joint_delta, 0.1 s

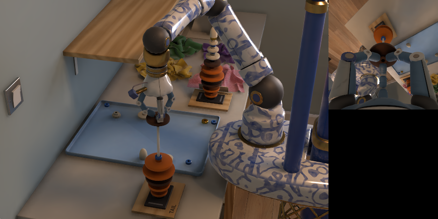R joints 26 40 99 105 -39 84 140, 342 257 327, 0 0 -100, 50 -86 0, 16, tips 0 -16 132, 14 7 132, -14 8 131. Torso joints 521. Base. Camera -99 1492 1184, 27 -80 -54, -95 -32 -1

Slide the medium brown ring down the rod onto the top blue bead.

R502501498507498493502486t500506497i491495494m509495495 B500500500
